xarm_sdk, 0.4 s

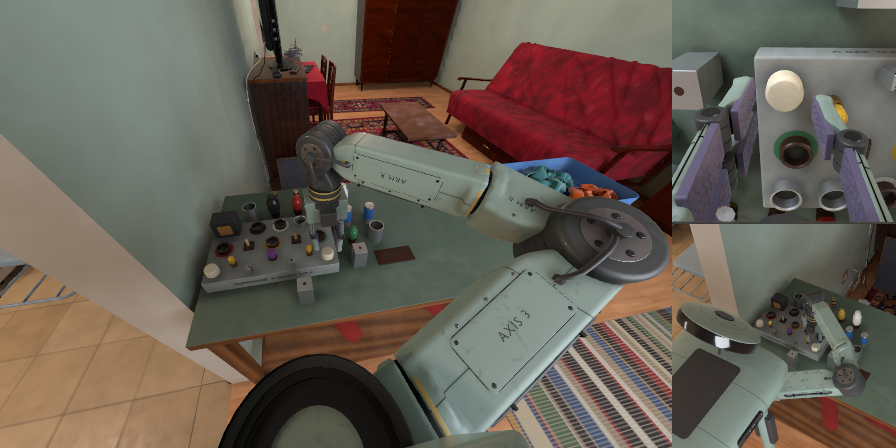R 589 -57 107, 0 0 -100, -1 100 0, 40. Base. Camera 236 -15 530, 69 -13 -71, -18 -98 0
arm.set_servo_cartesian([589.0, -57.4, 107.1, -180.0, -0.2, -179.6])
arm.set_gripper_position(283)
base.move(0.0, 0.0, 0.0)

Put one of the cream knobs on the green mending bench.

arm.set_servo_cartesian([588.8, -57.2, 99.0, -179.8, 0.0, -179.8])
base.move(-0.1, 0.2, 0.0)
